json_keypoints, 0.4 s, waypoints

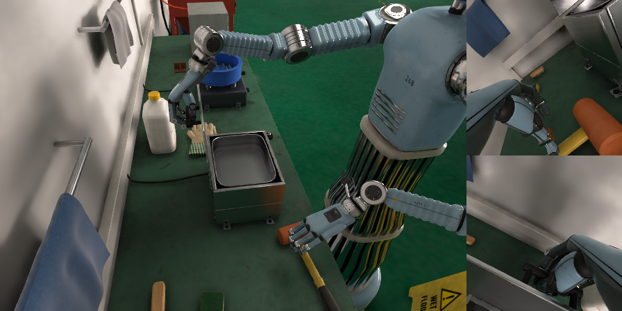R 705 -60 369, -39 23 -89, 91 0 -40, 0, tips 16 82 124, 24 90 126, 7 90 126, -11 90 121, -27 92 106. L 381 236 100, 0 0 -100, -99 -16 0, 56, tips 16 -53 128, 25 -125 127, 7 -125 127, -11 -126 122, -28 -129 106. Camera 681 676 887, -11 -73 -67, -99 15 0
{"right": {"points": [752.6, -88.0, 476.1, 696.2, -60.2, 373.4, 714.5, -60.2, 365.3], "thumb": [16.3, 81.7, 124.2], "index": [24.3, 90.1, 126.5], "middle": [6.7, 90.1, 125.9], "ring": [-11.1, 89.8, 121.4], "little": [-27.1, 91.9, 106.3]}, "left": {"points": [381.0, 236.8, 220.3, 343.5, 230.1, 100.3, 418.5, 242.5, 100.2], "thumb": [16.2, -52.7, 127.8], "index": [24.8, -125.0, 127.3], "middle": [6.5, -125.4, 127.2], "ring": [-11.2, -125.9, 122.3], "little": [-27.6, -128.7, 106.1]}}

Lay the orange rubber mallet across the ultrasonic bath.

{"right": {"points": [753.1, -88.0, 476.0, 696.6, -60.4, 373.3, 714.9, -60.4, 365.2], "thumb": [17.5, 88.1, 120.4], "index": [22.7, 84.8, 124.0], "middle": [6.4, 88.2, 125.4], "ring": [-11.1, 90.5, 121.5], "little": [-27.4, 92.3, 106.2]}, "left": {"points": [381.6, 235.2, 215.2, 348.5, 229.3, 95.2, 414.8, 240.3, 95.2], "thumb": [16.2, -57.7, 127.8], "index": [24.8, -120.0, 127.3], "middle": [6.5, -120.4, 127.2], "ring": [-11.3, -120.9, 122.3], "little": [-27.6, -123.7, 106.1]}}
